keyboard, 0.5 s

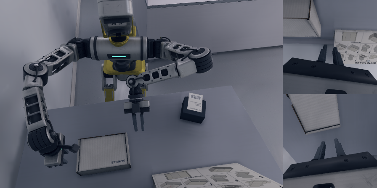R -306 739 198, 0 100 0, 15 0 -99, 30. L 0 722 319, 11 59 -80, 99 -17 2, 20. Base. Camera 887, 1 82 57, 100 -1 0

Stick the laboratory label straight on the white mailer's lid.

B -10 0 3.0
